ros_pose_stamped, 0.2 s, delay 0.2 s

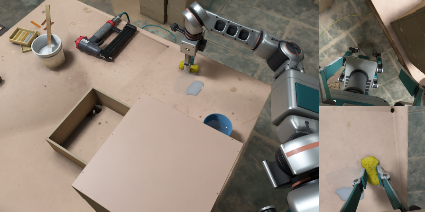R 312 -808 18, 0 0 -100, -64 -77 0, 25. L 427 -53 208, -7 0 -100, 1 -100 0, 144. Camera 613 -97 945, -12 -51 -85, -97 24 0
right_pose: {position: {x: 0.3116, y: -0.8076, z: 0.0184}, orientation: {x: 0.940, y: -0.342, z: 0.001, w: 0.001}}
right_gripper: {position: 0.0254}
left_pose: {position: {x: 0.4273, y: -0.0530, z: 0.2081}, orientation: {x: 0.999, y: 0.003, z: -0.033, w: 0.002}}
left_gripper: {position: 0.1440}

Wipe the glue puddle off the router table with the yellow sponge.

right_pose: {position: {x: 0.2970, y: -0.7929, z: 0.0174}, orientation: {x: 0.940, y: -0.342, z: 0.001, w: -0.001}}
right_gripper: {position: 0.0241}
left_pose: {position: {x: 0.4272, y: -0.0533, z: 0.2081}, orientation: {x: 0.999, y: 0.003, z: -0.032, w: 0.002}}
